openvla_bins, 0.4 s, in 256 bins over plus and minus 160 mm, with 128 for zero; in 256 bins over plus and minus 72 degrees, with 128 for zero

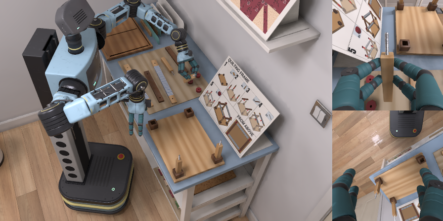R -112 38 1435, -2 64 76, 11 -76 64, 112, tips 19 -66 131, 19 66 131, -19 66 131, -19 -66 131. L 127 -180 1843, 29 95 12, -91 31 -28, 15, tips 19 15 130, 19 -16 131, -19 -15 131, -19 16 130. Base. Camera 2259, 1 -65 -76

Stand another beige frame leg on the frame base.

128 128 128 128 128 128 255 128 128 128 128 128 128 128 128 128 128 128 128 123 185 73 91 142 118 1 128 129 129 128 128 128 128 128 128 128 128 128 128 128 128
